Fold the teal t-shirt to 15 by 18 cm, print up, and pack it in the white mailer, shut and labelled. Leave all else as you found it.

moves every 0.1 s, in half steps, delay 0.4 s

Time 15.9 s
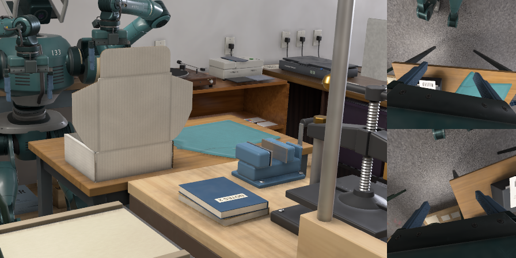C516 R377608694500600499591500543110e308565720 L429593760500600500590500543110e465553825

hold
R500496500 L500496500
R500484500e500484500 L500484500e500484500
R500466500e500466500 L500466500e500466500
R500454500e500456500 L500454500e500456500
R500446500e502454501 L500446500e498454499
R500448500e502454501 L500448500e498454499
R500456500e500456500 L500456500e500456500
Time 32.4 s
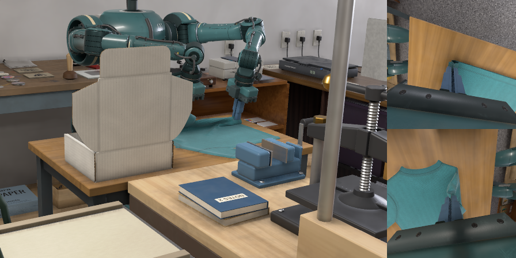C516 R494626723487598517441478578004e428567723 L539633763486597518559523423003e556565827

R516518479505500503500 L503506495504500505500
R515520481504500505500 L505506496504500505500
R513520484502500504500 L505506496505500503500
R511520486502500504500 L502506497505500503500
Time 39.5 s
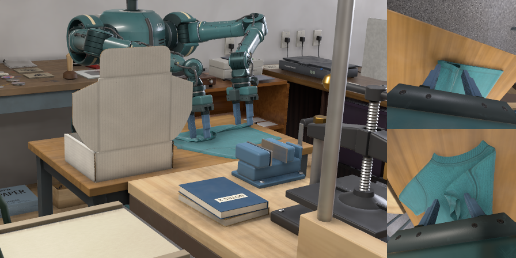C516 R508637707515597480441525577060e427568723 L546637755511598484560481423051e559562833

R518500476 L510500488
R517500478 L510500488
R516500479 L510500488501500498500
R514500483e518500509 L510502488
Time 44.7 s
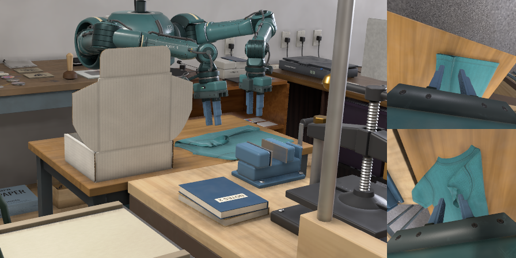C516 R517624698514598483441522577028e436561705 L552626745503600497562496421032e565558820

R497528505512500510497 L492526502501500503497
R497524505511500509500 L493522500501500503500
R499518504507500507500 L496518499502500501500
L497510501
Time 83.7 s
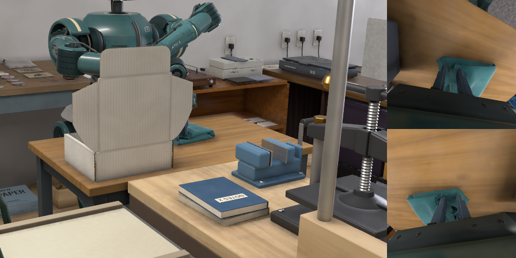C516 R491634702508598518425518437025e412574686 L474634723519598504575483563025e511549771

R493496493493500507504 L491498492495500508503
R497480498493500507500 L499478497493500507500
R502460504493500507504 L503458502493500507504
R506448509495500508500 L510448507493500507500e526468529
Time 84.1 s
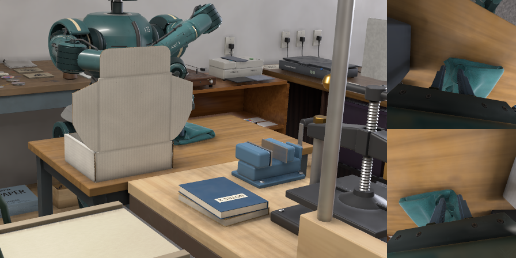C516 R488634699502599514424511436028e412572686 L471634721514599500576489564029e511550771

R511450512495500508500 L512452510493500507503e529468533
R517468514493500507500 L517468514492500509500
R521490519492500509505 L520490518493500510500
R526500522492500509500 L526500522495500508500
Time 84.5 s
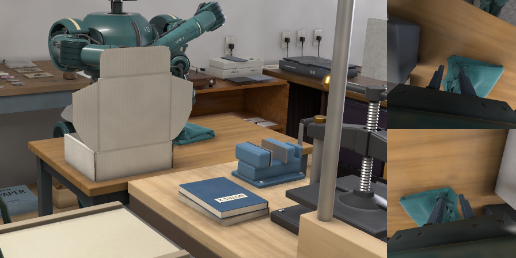C516 R488627700497600509423503436036e415568687 L471627721509600495577497564036e515546775

R532502528493500507500 L532500528495500508505
R540500533495500508500 L541500536493500507500
R546500539495500508505 L545500541493500507500e552494560
R552500545493500507500 L552500545493500507500e552496567
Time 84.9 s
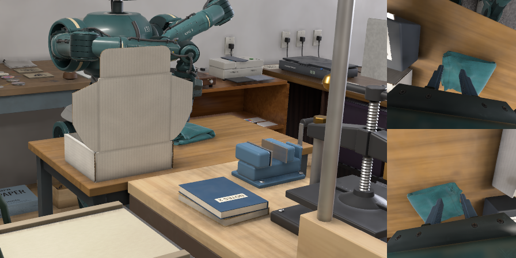C516 R492623704490599504423495436041e424565690 L476623725502599490577505564039e524544782

R555500550493500507500 L557500549495500508504e555504576
R562500555492500509500 L562500555495500508500e556510586
R563500553493500507500 L561500554493500507500e549512589
R539500535 L538500534
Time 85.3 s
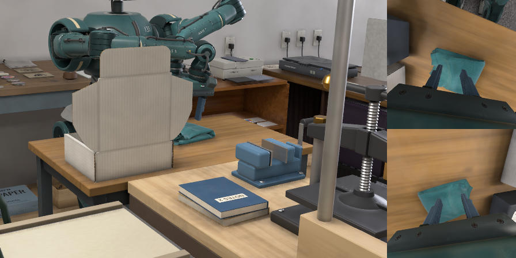C516 R502623712485599499424487437046e437564698 L485622733496599484576513564044e535543795

R511500512497500501503 L514500511
hold
L498500499
R502500501
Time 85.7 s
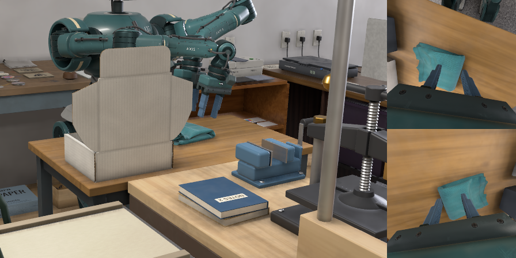C516 R514623722479598495425480437046e451565711 L497623743491597480575520563048e545546811

hold
hold
R500510500 L500510500
R502522501499500502497 L502522501499500502500
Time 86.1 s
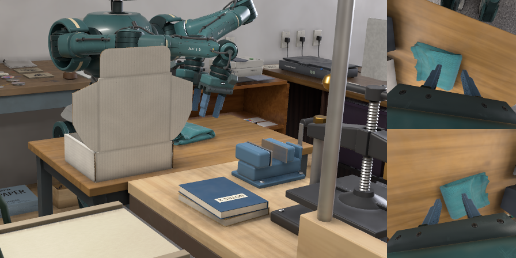C516 R514623722479598494424480438049e452565711 L497622743491598480575520563048e545546811

R503532502 L501532503498500503500
R503536502499500502500 L501536506
R502538504499500502500e509514508 L499538504498500503500
R502538504498500503500 L501536503
R502532504 L501532503498500503500
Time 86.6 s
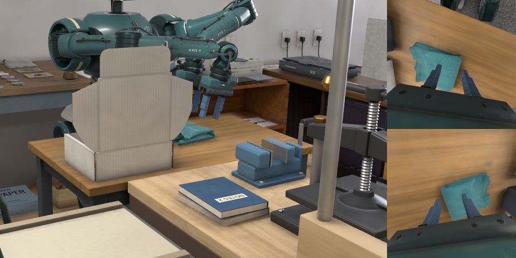C516 R514626722479597494425479438046e452567712 L497625743491597480575520563048e546548811

R503526502 L501526503
R502516501 L499516502
hold
hold
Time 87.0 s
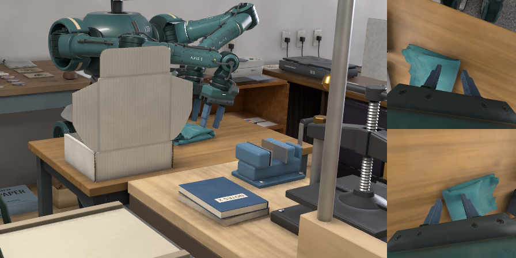C516 R514634723476597493425477438046e454571714 L498633744489597478575523563048e547552810

hold
R501506498 L500506500
R501514498 L500512500
R500512500499500502500 L502512501
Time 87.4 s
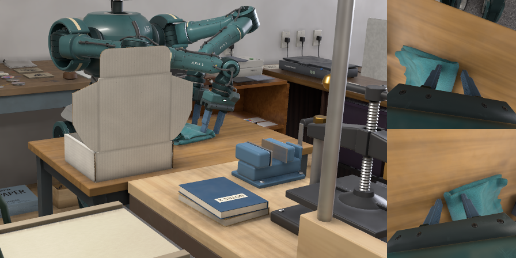C516 R515637723477597493425477438046e455572714 L497636744488597478574524562048e547553810

hold
L500500500
hold
hold
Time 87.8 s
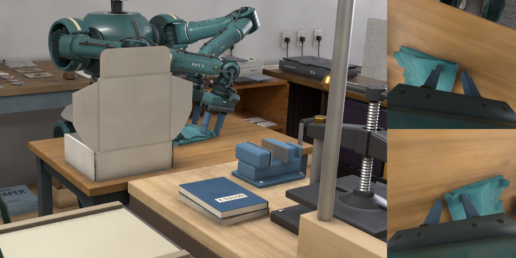C516 R515639723476597492425477438046e455573715 L497638744488597478574523563048e548554810

R500502500 L501502498
R500504500 L501504498
R500504500 L500504500
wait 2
R500506500
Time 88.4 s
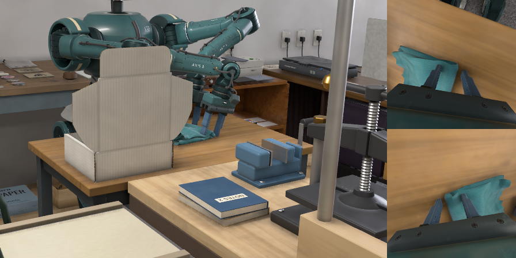C516 R515639723476597492425476438046e455574715 L498638744488597478574523563048e548554809

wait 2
R498506499500500500495 L498504499499500502494
R495504497499500502490 L498504496498500503488
R494502494497500505500 L494504494e498498496
R494500494497500505495 L493502493498500503493
R494500494 L493500496
R496500495500500500492 L495500497499500502493
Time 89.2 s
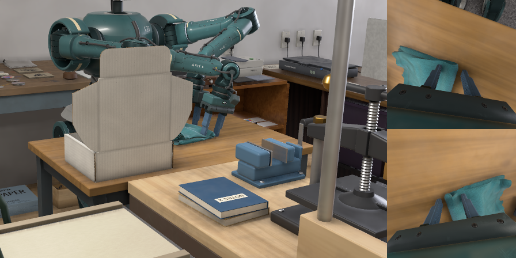C516 R515639723476597492425477438037e455574715 L498638744488597478574524563042e548555810

R496498495503500495500 L495498497502500497500
R496498495505500492496 L496498495505500492495
R494498494509500489500 L496498495510500488500
R495498497513500487494 L497500498513500487494
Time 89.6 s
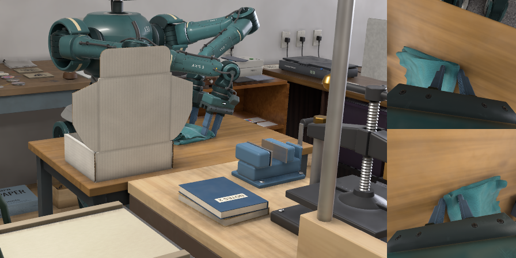C516 R514639722474596490426474438027e455574715 L496638743486596477574526562027e547554809

R495496497514500485500 L498498496514500485500
R497498498514500483493e468496465 L496500495514500483493
R498500496513500484493 L496500495513500484493
R496500495511500486500 L497500498511500486495
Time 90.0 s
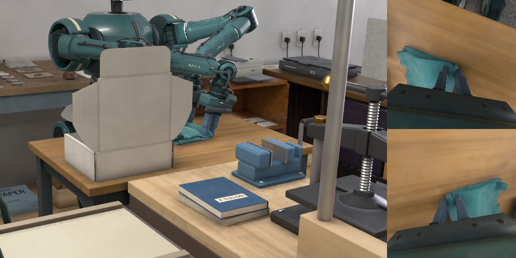C516 R513639721480598495424482437016e450573709 L495638742492598482575518563016e544552803

R498500496508500491500 L498502499508500491495
hold
hold
hold
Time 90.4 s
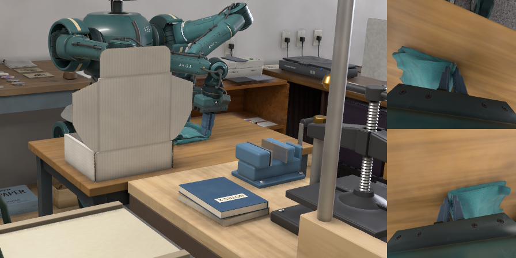C516 R512638720492600505423497436008e443573702 L495637741504600491576503564008e538549795

hold
R500490500 L498490499
R498476499 L498478496
R497468498 L496470495
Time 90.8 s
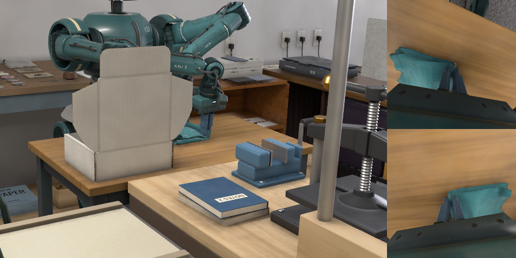C516 R512638720495600507423501436008e442573701 L494637741507600493576499565008e537549794

R495468497 L494468494
R493468493 L493468493e492480502
R491468492 L493468493e490480501
R491466492 L491468492e491484499
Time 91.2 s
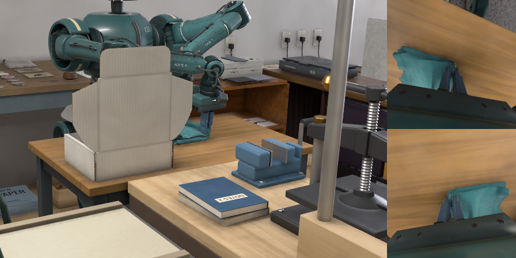C516 R511635720495600507423500436008e441571700 L494634741506600493576500564008e537547795

R491466492 L489468491e493486500
R489466491 L489466488e491486499
R486466489 L489466488e489484498
R484466487 L486466489
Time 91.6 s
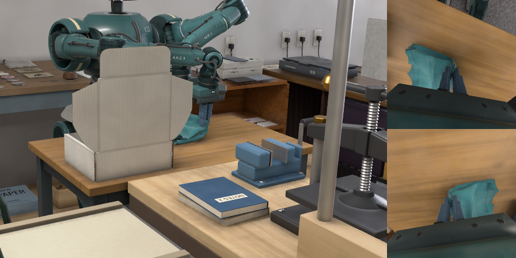C516 R510628719495600507423501436008e439568699 L492627739506600493576500564008e535543795

R483464486 L484464485
R479464484 L480464482
R479464481 L479464481
R477462480e478476490 L478462479
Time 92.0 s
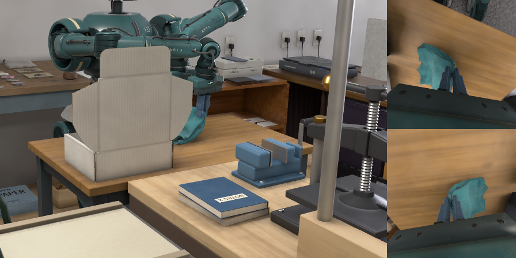C516 R507620717495600507423501436008e436564697 L490620737506600493577500564008e533540795

R475462479e475474491 L476462478
R472462477 L475462476
R474464478 L475464476
R485476486 L484478485
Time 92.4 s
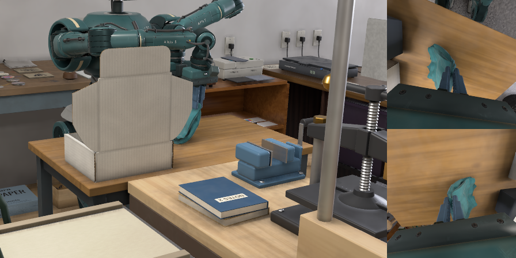C516 R503612713495600507423501436008e431560695 L485612734506600493577500564008e529537792

hold
R500500500 L500500500
hold
hold
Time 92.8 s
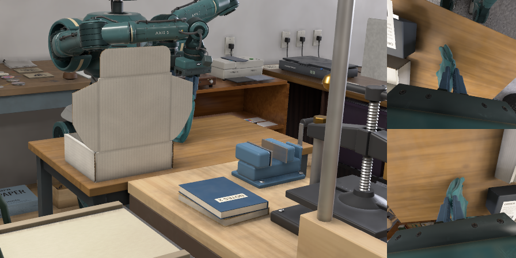C516 R497605709495600507423501436008e426557693 L480604729506600493577500564008e524536789

hold
R500496500 L502496501
R500486500e502484501 L502484501e499480502
R500470500e502466501 L500468500e499464502
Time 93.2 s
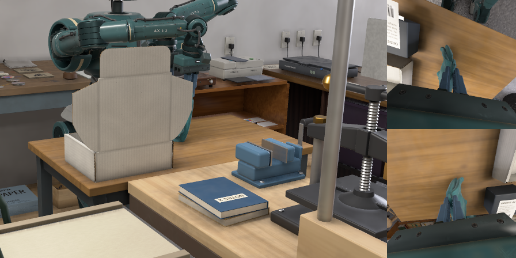C516 R497604708495600507423501436008e426557693 L480604729506600493577500564008e524536789

R500456500e502456501 L500456500e500456500
R500446500e502454501 L500448500e499454502
R500450500e502456501 L500450500e499456502
R500458500e502460501 L500458500e500460500
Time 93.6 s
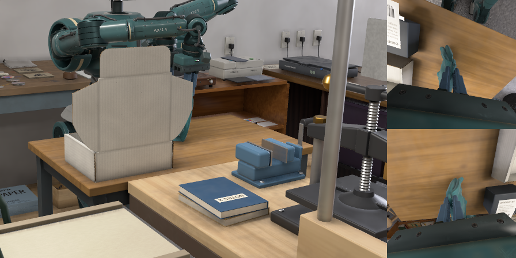C516 R497602708495600507423501436008e426553693 L480601729506600493577500564008e524532789

R500464500e500462500 L500464500e501462498
R500460500e500458500 L500460500e500458500
R500460500e500458500 L500460500e500458500
R500458500e502458501 L500458500e500458500
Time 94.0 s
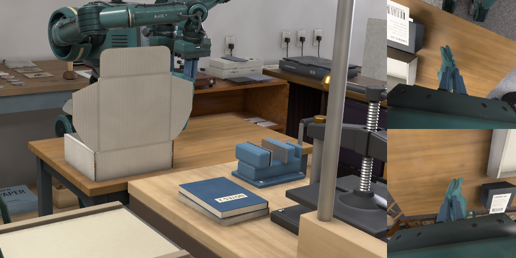C516 R497591708495600507423501436008e426544694 L480591729506600493577500564008e524522790

R500460500e502460501 L500460500e500460500
R500466500e500464500 L500466500e501462498
R500478500e501472498 L500478500e502470497
hold
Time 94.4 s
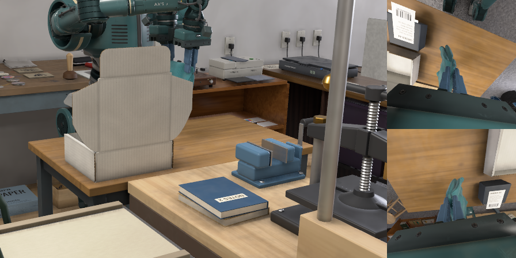C516 R497583708495600507423501436008e426535694 L480582729506600493577500564008e524513790

hold
hold
hold
hold
